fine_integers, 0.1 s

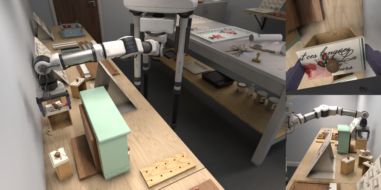R 811 -346 168, 0 0 -100, 67 -74 0, 100. Base. Camera 1406 208 718, -81 -20 -55, -24 97 0
81149,-34570,16770,-29252,-11333,6,10043,0,0,0

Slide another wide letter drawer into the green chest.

81096,-34355,17970,-29511,-11139,40,9044,0,-1,-1
